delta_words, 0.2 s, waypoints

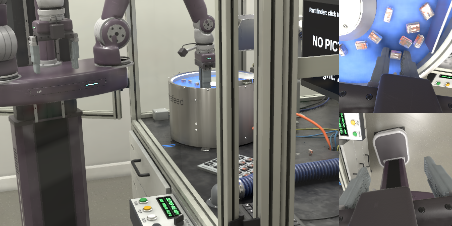R -312 271 1486, 0 100 0, -88 0 -48, 94. L 112 453 1983, 0 100 0, 25 0 -97, 22. Base. Camera 673, -1 27 96, 100 4 0

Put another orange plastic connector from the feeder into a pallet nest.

R tipaway 0 L right 0 cw 1 close 9 B500500500
